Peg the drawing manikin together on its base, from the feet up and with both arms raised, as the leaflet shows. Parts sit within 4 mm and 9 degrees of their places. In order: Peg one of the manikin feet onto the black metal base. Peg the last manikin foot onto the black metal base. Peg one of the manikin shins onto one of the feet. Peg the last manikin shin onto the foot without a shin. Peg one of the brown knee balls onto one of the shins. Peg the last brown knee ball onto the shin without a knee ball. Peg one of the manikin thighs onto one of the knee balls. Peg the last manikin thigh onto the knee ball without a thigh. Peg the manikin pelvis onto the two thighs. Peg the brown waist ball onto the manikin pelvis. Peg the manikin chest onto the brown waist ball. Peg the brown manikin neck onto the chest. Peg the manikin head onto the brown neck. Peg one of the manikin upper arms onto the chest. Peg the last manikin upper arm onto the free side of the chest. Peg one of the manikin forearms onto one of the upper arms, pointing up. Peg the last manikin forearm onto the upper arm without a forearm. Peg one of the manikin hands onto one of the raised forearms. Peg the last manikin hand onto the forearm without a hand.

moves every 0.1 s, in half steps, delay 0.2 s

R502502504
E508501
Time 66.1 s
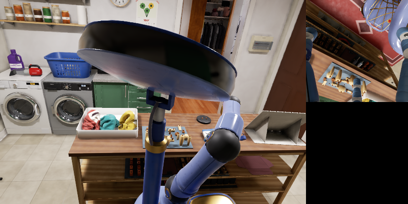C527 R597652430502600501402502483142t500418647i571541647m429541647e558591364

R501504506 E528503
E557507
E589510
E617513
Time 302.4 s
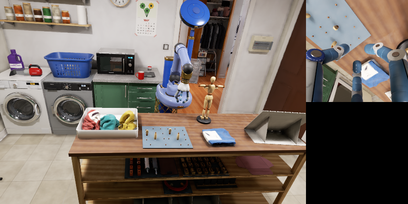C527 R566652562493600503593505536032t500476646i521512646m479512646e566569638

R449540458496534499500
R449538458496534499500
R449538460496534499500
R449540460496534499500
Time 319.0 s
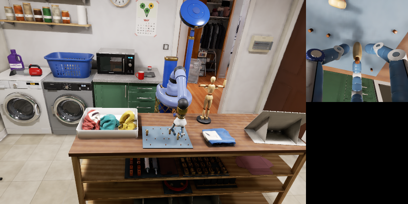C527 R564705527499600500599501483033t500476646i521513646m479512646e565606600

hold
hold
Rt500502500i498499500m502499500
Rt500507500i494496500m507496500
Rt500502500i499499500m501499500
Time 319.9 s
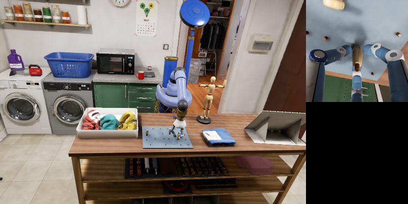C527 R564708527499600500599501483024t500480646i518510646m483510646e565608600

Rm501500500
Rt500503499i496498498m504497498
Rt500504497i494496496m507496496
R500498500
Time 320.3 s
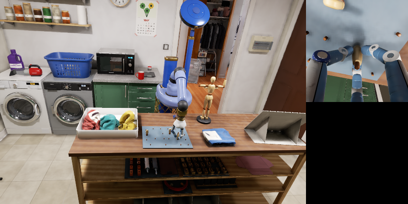C527 R564708527499600500599501483017t500484647i515509647m486508647e565608600

R500496500t500505498i494496498m507496497
R500492498
R500486500
R500480500i493497497m507496497
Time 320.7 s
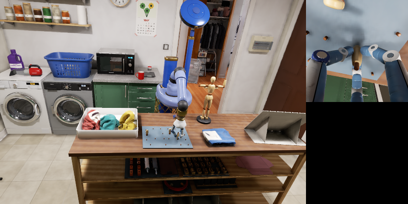C527 R564707527499600500599501483015t500484646i514507645m487507646e565608600

R500468500t500506498
R500460500i492496496
R498462502m508496496
R498468502m508495496
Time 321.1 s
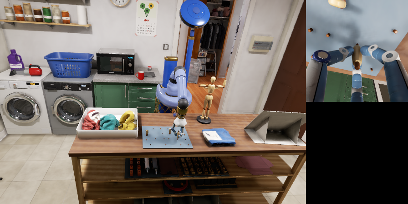C527 R564703527499600500599501483015t500485646i514508646m487507646e565605601

R500482500t500506497
hold
R500500500
Ri491495495m509495495
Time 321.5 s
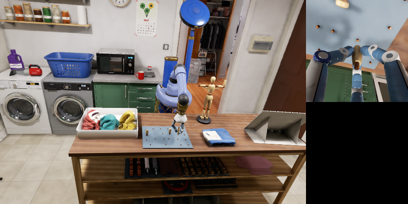C527 R564696527499600500599501483014t500485646i513508646m487507646e565602602

R500498500
R500484500
R500466500t500507497
R502442500
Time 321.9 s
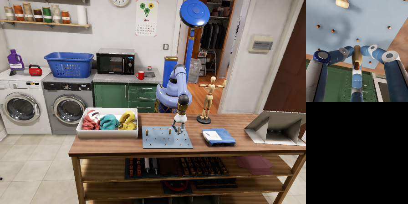C527 R564696527499600500599501483014t500485646i513508646m487507646e565602602

R508422503
R514414516
R520414531502500498500
R528420546
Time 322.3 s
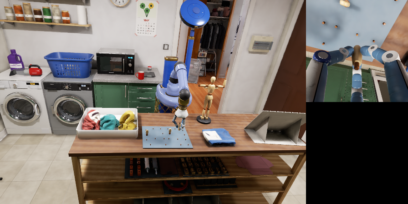C527 R565684527499600499599501483014t500485646i513508646m487507646e566598605

R534430559
R541438570504500501500
R544444573
R544442573
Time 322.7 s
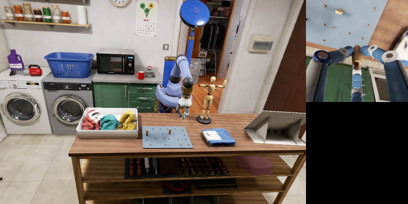C527 R571666537500600500599500483014t500485646i513508646m487507646e568584616

R543440571
R542440573
R544440575
R544442573
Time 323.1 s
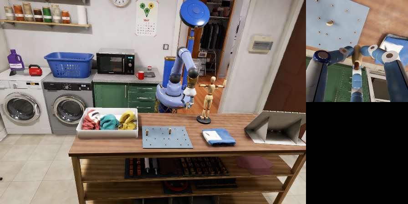C527 R580653552500600500599501483014t500485646i513508646m487507646e571572631

R545442571504500501500
R545440569
R543438569
R543438571504500499500
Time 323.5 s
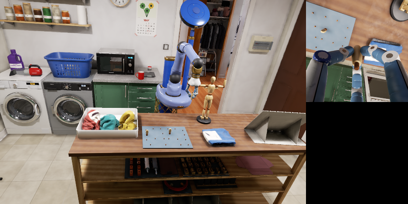C527 R590640569499600501599501483014t500485646i513507646m487507646e574565647

R543438569
R543440571
R541444570
R536452562
